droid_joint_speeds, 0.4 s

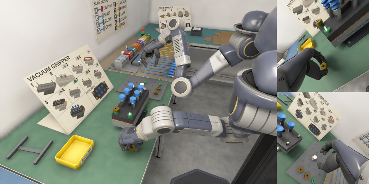R joints -21 50 45 111 -14 -115 -43, 490 -248 993, 1 0 -100, 98 21 1, 32, tips 15 23 124, 24 70 125, 7 70 126, -10 40 66, -21 39 60. L joints -89 35 107 124 -15 -77 -33, 405 181 836, 0 0 -100, -100 0 0, 18, tips 15 -28 124, 24 -60 125, 6 -62 125, -10 -43 56, -22 -42 51. Torso joints 556. Base. Camera 210 572 1411, 32 -75 -57, -92 -40 0

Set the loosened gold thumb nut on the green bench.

[0.00, 0.00, 0.00, 0.00, 0.00, 0.00, 0.00, 0.66, 0.000, 0.000, 0.000, 0.000, 0.000, 0.000, 0.000, 0.000, 0.000, 0.000, 0.000, 0.000, 0.000, 0.000, 0.000, -0.08, 0.00, 0.13, -0.07, 0.05, 0.12, -0.02, 0.97, 0.000, 0.000, 0.000, 0.000, 0.000, 0.000, 0.000, 0.000, 0.000, 0.000, 0.000, 0.000, 0.000, 0.000, 0.000, 0.000, 0.000, 0.000, 0.000]
